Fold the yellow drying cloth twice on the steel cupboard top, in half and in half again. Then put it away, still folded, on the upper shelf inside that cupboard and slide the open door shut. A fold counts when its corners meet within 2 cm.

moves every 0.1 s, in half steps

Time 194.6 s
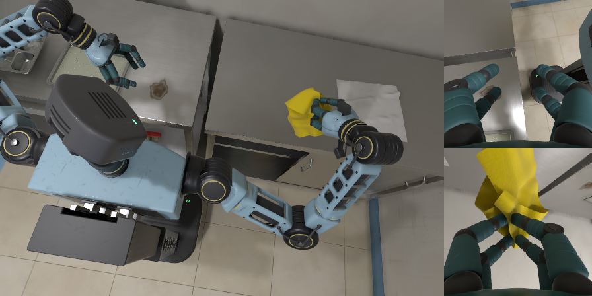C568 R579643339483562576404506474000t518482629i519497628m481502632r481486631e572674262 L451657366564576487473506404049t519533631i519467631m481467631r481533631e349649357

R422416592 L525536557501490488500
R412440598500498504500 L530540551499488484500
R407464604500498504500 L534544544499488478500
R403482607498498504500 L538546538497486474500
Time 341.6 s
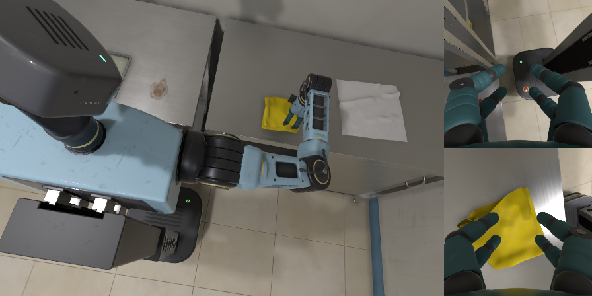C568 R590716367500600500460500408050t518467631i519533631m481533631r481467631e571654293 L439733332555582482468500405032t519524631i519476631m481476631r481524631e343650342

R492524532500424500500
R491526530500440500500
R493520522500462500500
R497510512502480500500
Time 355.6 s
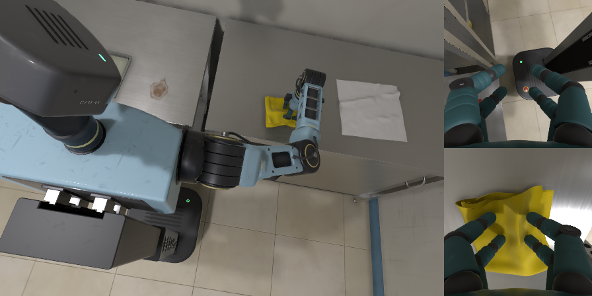C568 R591722377500600500492500400040t519463631i519520631m481518631r481472632e567657304 L439733332555582482468500405032t519524631i519476631m481476631r481524631e343649342

Ri500508501m500508501r500492500
Ri500508500m500509500r500492499
Ri500508500m500508500
Ri500507500m500508500
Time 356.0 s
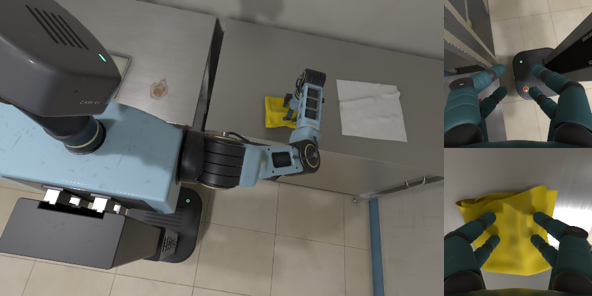C568 R591722377500600500492500400049t519463631i519529632m481528631r481464631e567657304 L439733332555582482468500405032t519524631i519476631m481476631r481524631e343649342

Ri500508500m500509500
Ri500507499m500508500
R498498498502500500500
R498502496512500499500e503508476
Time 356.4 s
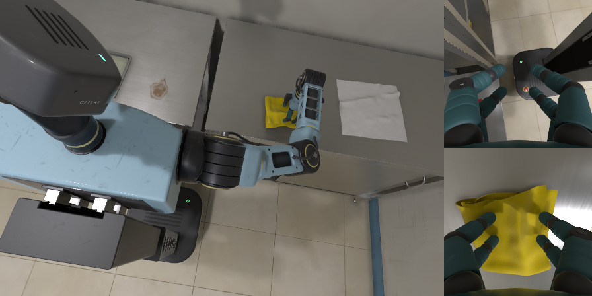C568 R591722377500600500492500400056t519463631i519536631m481536632r481463631e567657304 L439733332555582482468500405032t519524631i519476631m481476631r481524631e343649342

R500504496524500499500
R500506494528500497500i500501500
R500504494528500497500
R498502496520500499500
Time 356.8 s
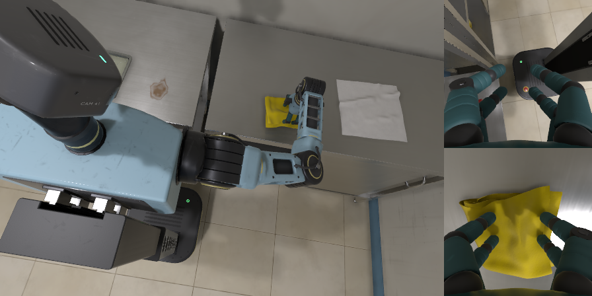C568 R591723376501599514492514401057t519463631i519537631m481536631r481463631e568658297 L439733331555582482468500405032t519524631i519476631m481476631r481524631e343650342

hold
hold
hold
hold
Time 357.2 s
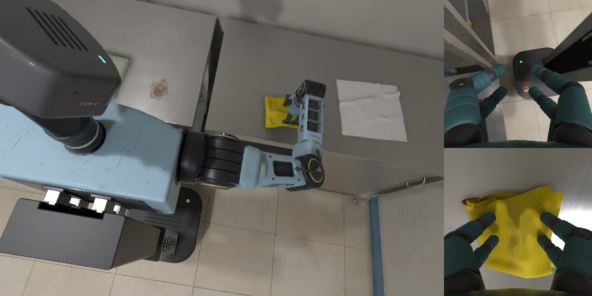C568 R591723377501599517492517402058t519463631i519537631m481537631r481463631e569657294 L439733332555582482468500405032t519524631i519476631m481476631r481524631e343650342

hold
R492502498 L502482502t500496500i500504500m500504499r500496499
R482502501 L506464508t500496499i500507498m500509497r500491497
R470502503 L511438514t500497500i500503500m500503500r500497500
R460502506 L515422519t500495499i500508498m500509498r500491498
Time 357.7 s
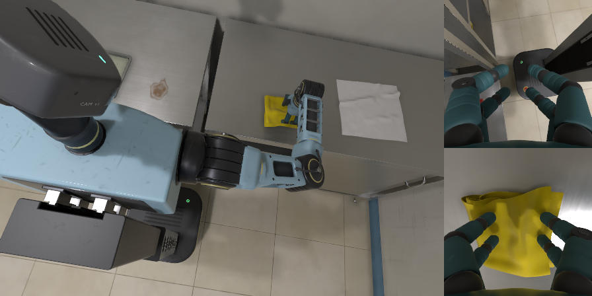C568 R589723377501598517492517402058t519463631i519537631m481536631r481463631e569658294 L440729333555582482468500405024t519520630i519481630m481482630r481518630e342648342

R450502506 L527412527500498500500t500501501i500498501m500498501r500502501
R444502509 L542416532500496500500t500496499i500507498m500507498r500493498
R442502509 L562430539500492498500t500502501i500497501m500496501r500504501
R442502509m500501500 L578446544500488498500e551512554
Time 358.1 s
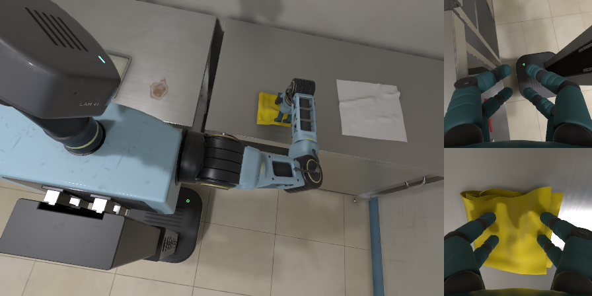C568 R581723378501599517492517402058t519463631i519537631m481536631r481463631e568659294 L445716337555582483470500405018t519518630i519484630m481485630r481515630e343645345

R442502509 L588458548500486498500
R442502509 L594464550500486498500
R442502509 L594466550500484498500
R442502509 L596466550500484498500
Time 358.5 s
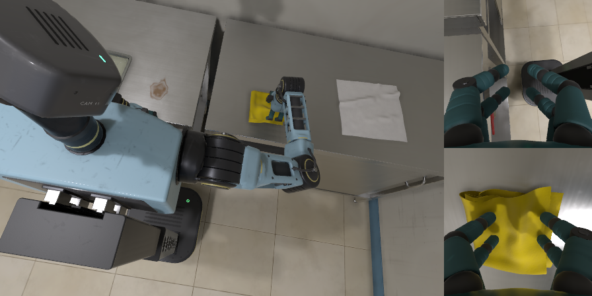C568 R573723380501599517492517402058t519463631i519537631m481536631r481463631e567660294 L459710345556582487477500403024t519520631i519480631m481480631r481520631e354649354

R442502509e482520509 L596470550502484498500
R442502509 L597474552502484496500
R442502509 L595484554502484496500
R442502509 L595492556500484496500
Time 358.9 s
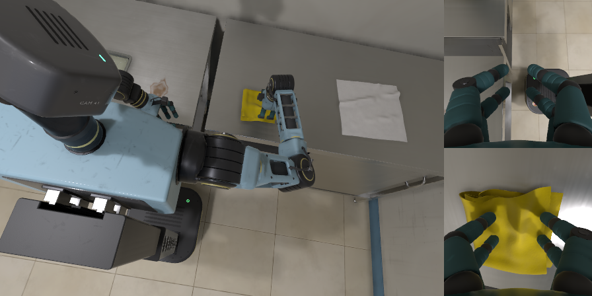C568 R564723381501599517492517402058t519463631i519537631m481536631r481463631e565663296 L475706354558581492485500401024t519520631i519480631m481480631r481520631e367652361

R442502509 L595500558500484496500e589512528
R442502509 L595504558500486496500
R442502509 L595504560502486496500
R442502509 L593504560502486496500
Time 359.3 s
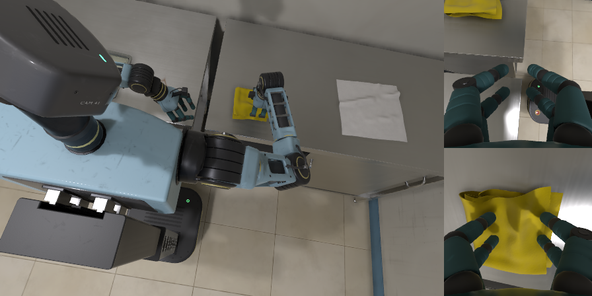C568 R556723383501599517492517402057t519463631i519537631m481536631r481463631e562665297 L490707363560580495493499400024t519520631i519480631m481480631r481520631e381654365

R444502509 L591504556502486496500
R446502509 L583506552502486496500
R454502506 L570506545502488496500
R462502506 L556504535
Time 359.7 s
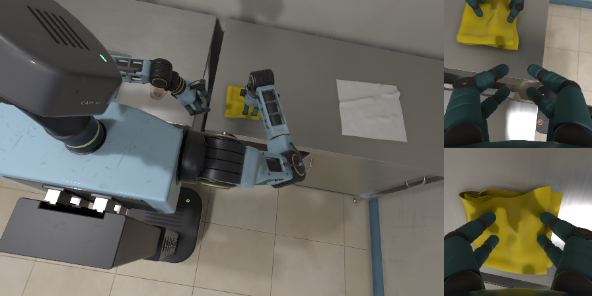C568 R548723384501599517492517402057t519463631i519537631m481536631r481463631e560667299 L504707372561579500500500400024t519520631i519480631m481480631r481520631e394655366

L535502522502494498500
R486502501
hold
R494502498
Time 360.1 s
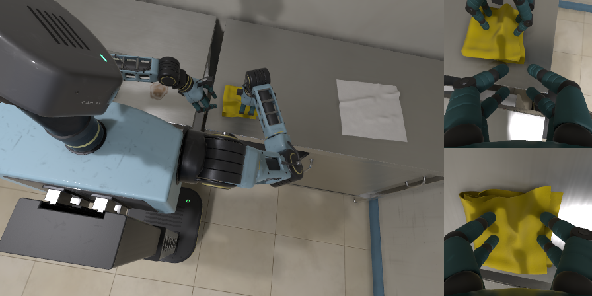C568 R546723385501599517492517402057t519463631i519537631m481536631r481463631e559668300 L508708375561579501502500400024t519520631i519480631m481480631r481520631e399655365

hold
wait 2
R496490498
R496480498
R498468498
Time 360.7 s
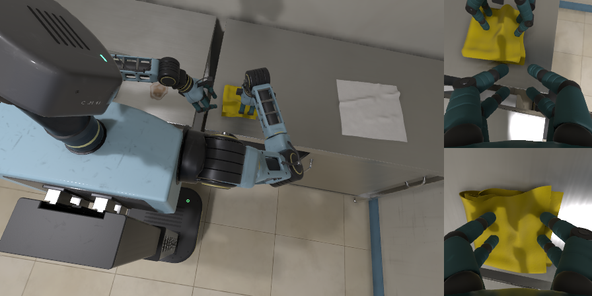C568 R545722385501599517492517402058t519463631i519537631m481537631r481463631e560668300 L508708375562579502502500400024t519520631i519480631m481480631r481520631e399656365

R498464498500500498500
R498470498
hold
hold
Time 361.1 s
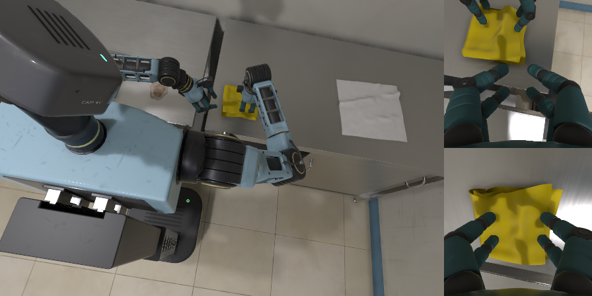C568 R545718385502599517492517402058t519463631i519537631m481537631r481463631e561666300 L508708375562579502502500400024t519520631i519480631m481480631r481520631e399656365

hold
hold
R504496490494514504500t500506500i500494500m500494500r500506500 L510502500500502498500
R509492480488528507500t500512500i500488500m500488500r500512500 L522504501502504496500
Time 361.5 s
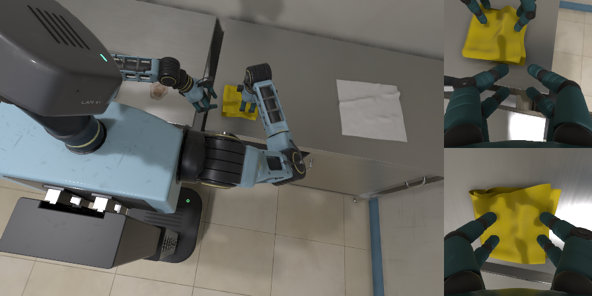C568 R545718384501599516489516402053t519466631i519535631m481535631r481465631e561666301 L509708375562579501502500400024t519520631i519480631m481480631r481520631e399656365

R515490471484540509500t500512500i500488500m500488500r500512500 L532508503504506496500
R518490467482546509500t500512500i500488500m500488500r500512500e494506500 L536508504504506496500
R518490465480548507500t500512500i500488500m500487500r500512500e492508502 L538508502504506496500
R518490465478548507500t500503499i500496499m500496499r500503499 L536510502504506494500
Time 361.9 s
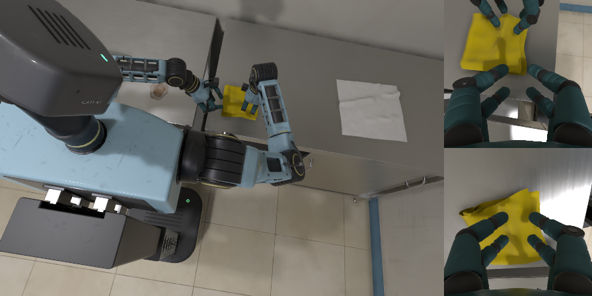C568 R549716379499600506465506406023t519482631i519520631m481520632r481480631e560667300 L515709376563577500498502400024t519520631i519480631m481480631r481520631e404656364

R518492465478548505500t500509497i500486496m500486495r500513496 L534512502506504494500
R516498465478548503500t500502499i500498499m500497499r500502499 L532514503506504494500
R516504467478548503500t500509497i500488496m500487496r500512496e506492506 L528518503506504496500
R516510465478548501500t500500502i500501502m500501502r500500502e508490506 L528520501
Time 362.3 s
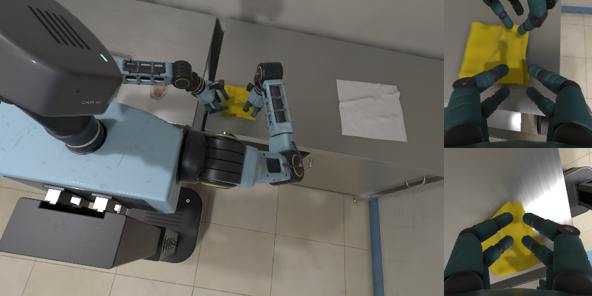C568 R551716374496600496442494419008t519488629i519512629m481511629r481487628e560667300 L521712376566576501496504400024t519520631i519480631m481480631r481520631e409657363

R518512467478548499500t500503500i500494499m500495499r500505499e510486506 L526524501504504498500
R518512465478546499500t500497502i500504503m500505503r500497503e514484505 L524524501504504496500
R516512467478544497500m500504502e510486506 L522522501
R515510471480538497500r500497502 L518520501
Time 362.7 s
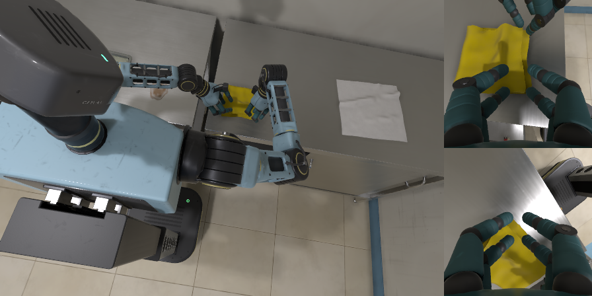C568 R554719369494599485424486437012t519486631i519514631m481514631r481486631e562665300 L525716377567575500494506400024t519520631i519480631m481480631r481520631e414658360

R509506480486528499500 L512512501502502498500
L506506500
hold
hold
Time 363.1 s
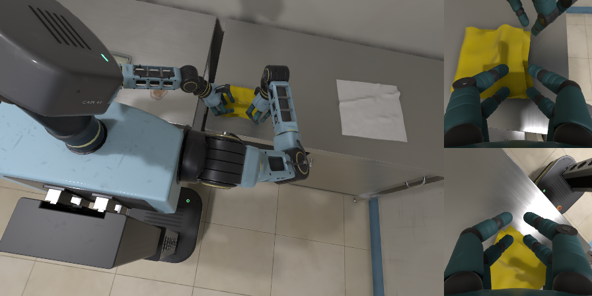C568 R556719367493598481418483445014t519485631i519515631m481515631r481485631e562665301 L526717377567574500493507400024t519520631i519480631m481480631r481520631e417658359

hold
hold
hold
hold
L496496498
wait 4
R498506492 L496506498
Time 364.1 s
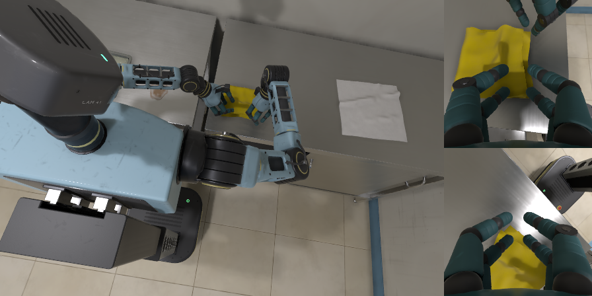C568 R556719367493598481418483445014t519485631i519515631m481515631r481485631e562665301 L526717377567574500493507400024t519520631i519480631m481480631r481520631e416658359

R495514488 L494512498
R495522486 L494520498
R495524488 L494524498
R496524492 L496524498
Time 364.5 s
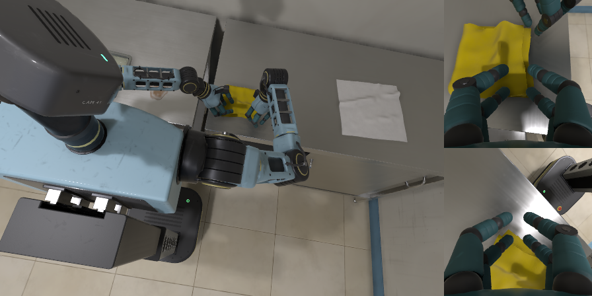C568 R555722366493598481418483445014t519485631i519515631m481515631r481485631e562665299 L526720377567574500493507400024t519520631i519480631m481480631r481520631e417659358

R496520496 L496520498
L498512498
hold
hold
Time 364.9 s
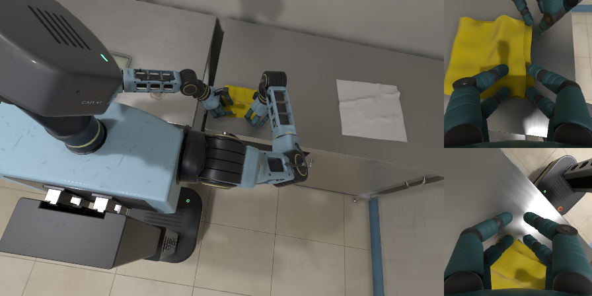C568 R555725365493598481418483445014t519485631i519515631m481515631r481486631e562666299 L526722377567574500493507400024t519520631i519480631m481480631r481520631e417660357

hold
Rr500498501
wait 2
L498500498r500500501
Rr500497501 L498502498
hold
R498500502
R498500506r500497501 Lr500501500
R500500510 Lm500499501
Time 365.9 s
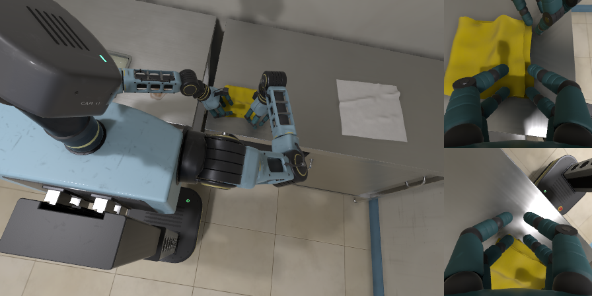C568 R555725366493598481418484445014t519485631i519515631m481515631r481486631e561666300 L526722377567574500493507400024t519520631i519480631m481480631r481519631e418660357

R501500512r500496501
R501500514
R499500514
R501500514
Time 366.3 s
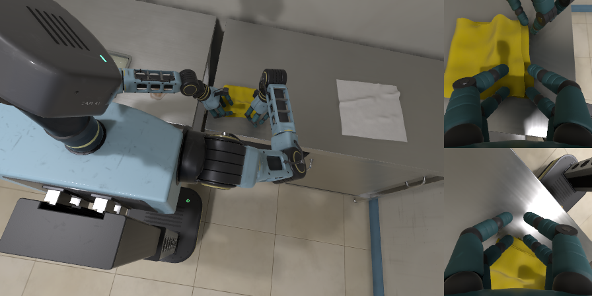C568 R555725368493598481418483445014t519485631i519515631m481515631r481485631e561666302 L526723377567574500493507400024t519520631i519480631m481480631r481520631e418660357

R500500510
R500500508 Lm500499500r500502501
Rr500496502
hold
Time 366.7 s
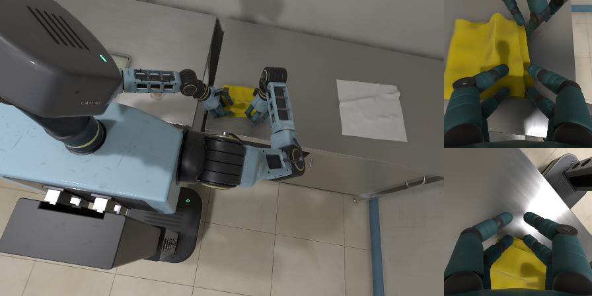C568 R556725370493598481418483445014t519485631i519515631m481515631r481485631e560666304 L526723377567574500493507400024t519520631i519480631m481480631r481520631e418660357

hold
Lr500502500
Rr500495501
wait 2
R496502498500494500500
R496502498500488500500
R494502500500482500500r500496502
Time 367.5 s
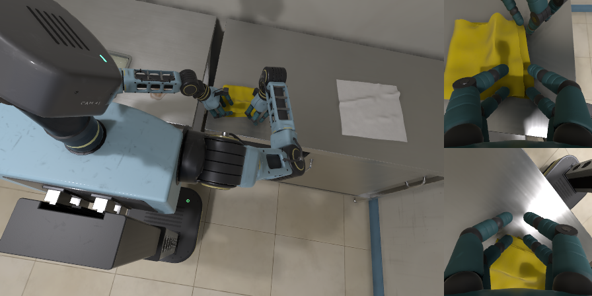C568 R556725370494598481420484442014t519485631i519515631m481515631r481484631e560666304 L526723377567574500493507400024t519520631i519480631m481480631r481520631e418660357

R494502500500478500500
R494502500498478500500 Lm500500499
R494502500498478500500 Lr500502501
R494502500498482500500
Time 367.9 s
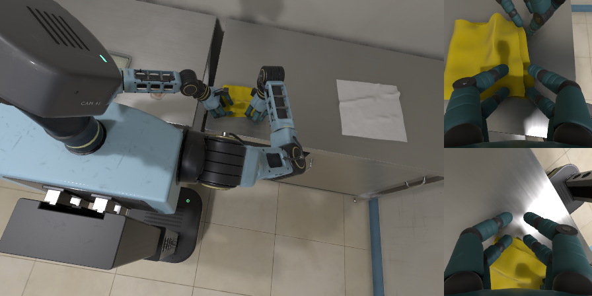C568 R555724370496598480427484433014t519485631i519515631m481515631r481484631e561665304 L526723377567574500493507400024t519520631i519480631m481480630r481520631e418660357

R494502498500486500500r500497501
Lm500500501
Rr500498501
hold
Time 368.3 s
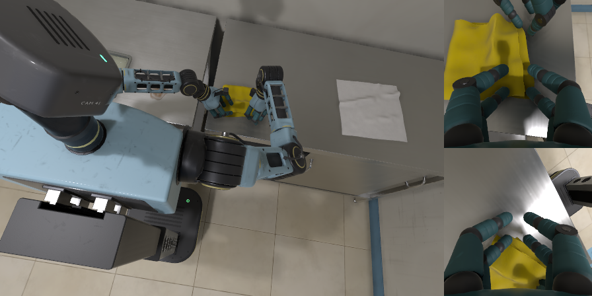C568 R555724370497598480430484430014t519485631i519515631m481515631r481484631e561665305 L526723377567574500493507400024t519520631i519480631m481480631r481520631e418660357

hold
Rr500499501
R498502498496502502500
R498502500488504511500
R496500500483510517500r500499501
R494500500479514521500
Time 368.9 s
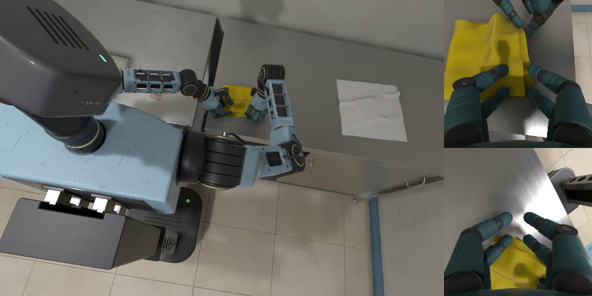C568 R555724370493597477430479432014t519485631i519515631m481515631r481484631e560665307 L526723377567574500493507400024t519520631i519480631m481480631r481520631e418660357

R492500500481522521500
R490500500485530517500e495494524
R488500499491538512500r500498501 Le502494504
R490500496494542506500
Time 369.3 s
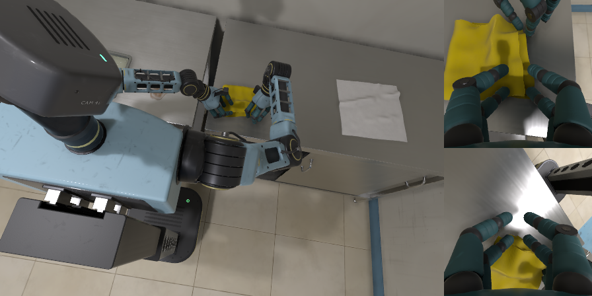C568 R554724371480593471424466445014t519485631i519515631m481515631r481486631e559665311 L526723377567574500493507400024t519520631i519480631m481480631r481520631e418660357

R490500496498544502500
R490500498500544500500r500497501
R490500498500544498500
R490500498500544498500r500496501
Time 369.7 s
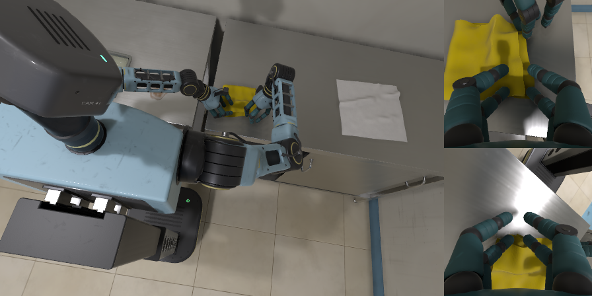C568 R552724371473593476413465464014t519485631i519515631m481515631r481486631e559665308 L526722377567574500493507400024t519520631i519480631m481480631r481520631e418660358

R490500498502542494500
R488502499503536484500
R488502499505530474500r500496501
R488504499506524466500
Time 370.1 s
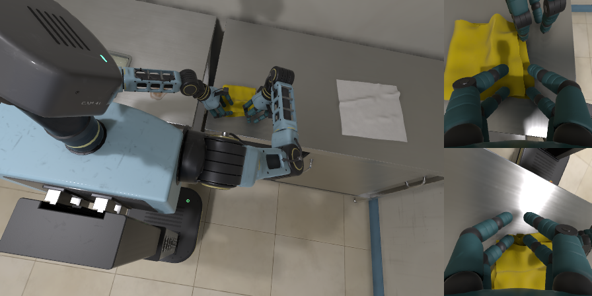C568 R551724371475595483406472482014t519485631i519515631m481515631r481486631e560666304 L526722377567574500493507400024t519520631i519480631m481480631r481520631e418660358

R488504499506518462500r500495501
R490506498506512464500
R492504498505506470500 Lr500501500
Rr500495501
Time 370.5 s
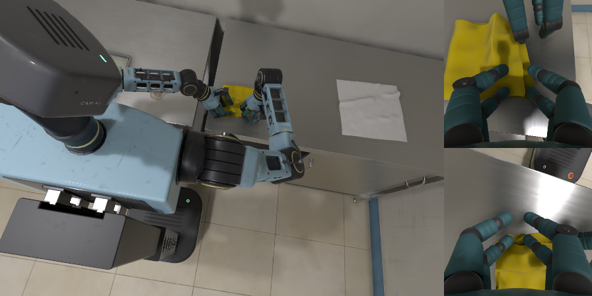C568 R550725371492599487401491489014t519485631i519515631m481515631r481485631e560667302 L526722377567574500493507400024t519520631i519480631m481480631r481520631e418660358

R496502498
hold
hold
hold
R502502490r500498501
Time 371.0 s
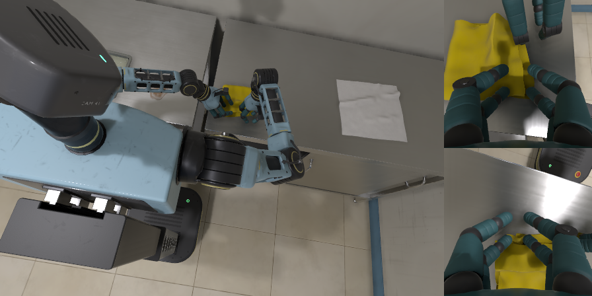C568 R550725371496599488401495489014t519485631i519515631m481515631r481483631e560667302 L526723377567574500493507400024t519520631i519480631m481480631r481520631e418660358

R505502482
R509502476498500506500
R513500475497498514500r500499501
R513498481495496526500
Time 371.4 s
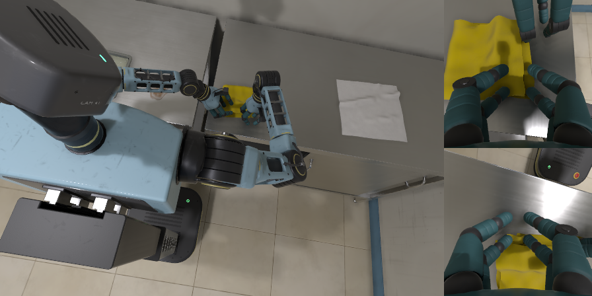C568 R551725369494599488401492489014t519485631i519515631m481515631r481484631e561666299 L526723377567574500493507400024t519520631i519480631m481480631r481520631e418660358

R513498487494494536500
R512498493494486536500
R510498496495478530500
R510498496497466518500r500497502
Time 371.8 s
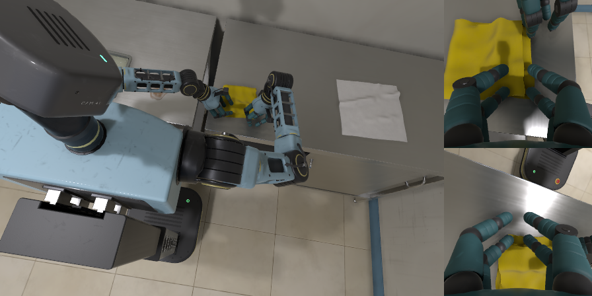C568 R553724367477596484405475484014t519485631i519515631m481515631r481486631e562665300 L526723377567574500493507400024t519520631i519480631m481480631r481520631e418660358

R508500494498458510500
R508500494498452504500
R508500494500452500500r500496502 Lm500499500
R506500496502452494500e499498512
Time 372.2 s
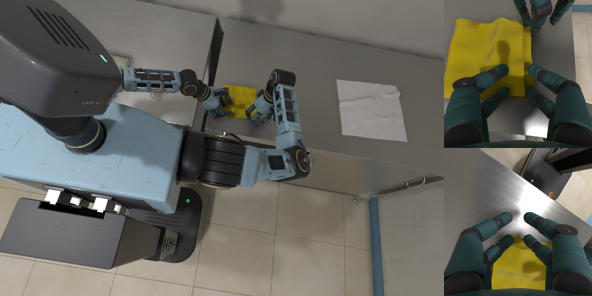C568 R554724367478595478412471462014t519485631i519515631m481515631r481486631e563664302 L526723377567574500493507400024t519520631i519480631m481480631r481520631e418660358

R506502494506452490500
R504502496509452488500r500495501
R504502494509452488500
R504502496507456488500
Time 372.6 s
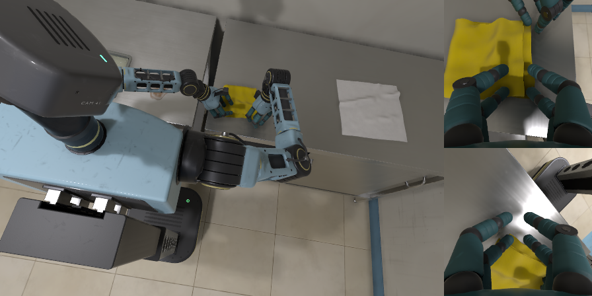C568 R556724366489597478423478440014t519485631i519515631m481515631r481486631e563663302 L526723377567574500493507400024t519520631i519480631m481479631r481520631e418660358

R504502496505462488500
R502502496504472492500 Lm500500499
hold
Lr500500501
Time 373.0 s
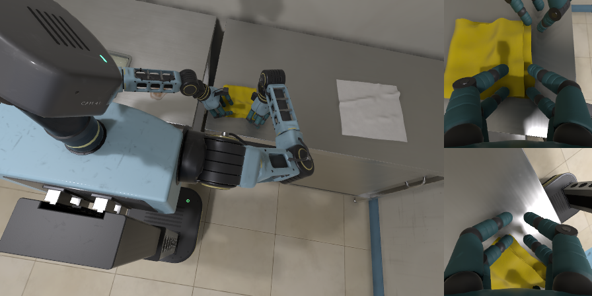C568 R556724366497598480433483427014t519485631i519515631m481515631r481485631e564662301 L526723377567574500493507400024t519520631i519480631m481480630r481520631e418660358

Rr500496501 Lm500501500
hold
Lm500500501
hold
Rr500497501 Lr500501500
L498498498
L502478498500498498500
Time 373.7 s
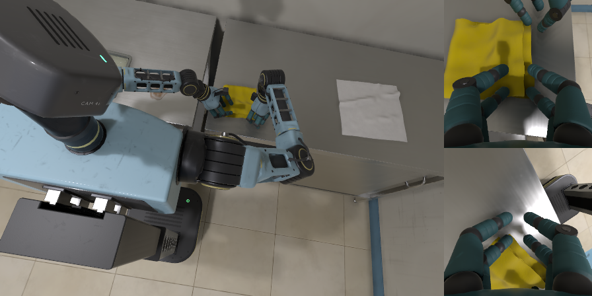C568 R556724366498598480434483427014t519485631i519515631m481515631r481484631e564662301 L526722377567574500493507400024t519520631i519480631m481480631r481520631e418660358

L510458500500496494500
Rr500497501 L530452499501492484500
L548464498501488474500
L562486495501486468500
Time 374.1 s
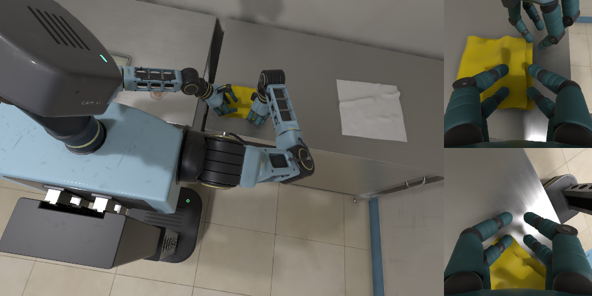C568 R556724366498598480434483427014t519485631i519515631m481515631r481484631e565662301 L531716377573568503498507400024t519520631i519480631m481479631r481520631e418659358

L564506495500486466500
L548530498501488474500
Rr500498502 L528544499
L512538499502494490500
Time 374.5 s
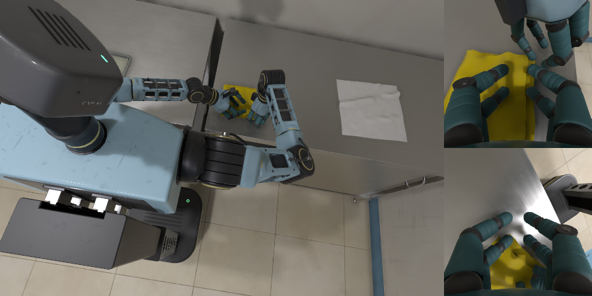C568 R557724366498598480434483427014t519485631i519515631m481515631r481485631e565662301 L539720377581558507504506400024t519520631i519480631m481480631r481520631e424663352

hold
hold
hold
hold
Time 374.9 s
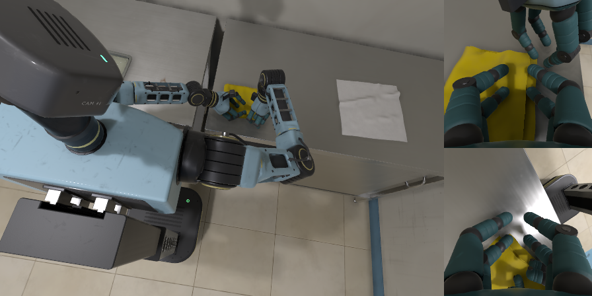C568 R557724366498598480434483427014t519485631i519515631m481515631r481485632e565662301 L539722377582557509506507400024t519520631i519480631m481480631r481520631e426664349

hold
Rr500497501
hold
Rr500497500
Lr500499500
L496500498
Rr500498501 L498502496e506490504
Lr500500499
L498502498
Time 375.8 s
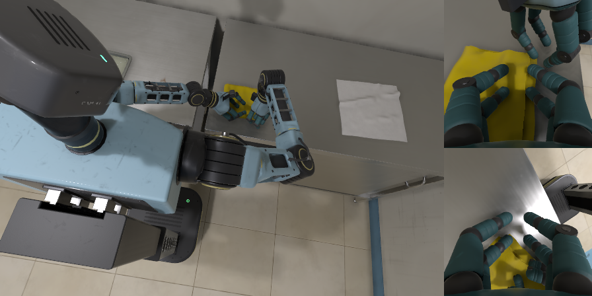C568 R556724366498598480434483427014t519485631i519515631m481515631r481484631e564662301 L539722377582557509506507400024t519520631i519480631m481480631r481519631e426663350

R498502500
R498502504 L496502498
R498502508 Lm500501500
R497502512 Lr500501501
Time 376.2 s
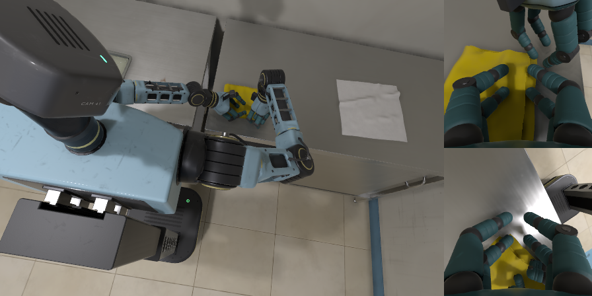C568 R557725366498598479434483427014t519485631i519515631m481515631r481486631e564662302 L539722377582557509506507400024t519520631i519480631m481480631r481520630e427663350

R497500512
R497500512
R497500512
R497500512r500496501 Lr500501501
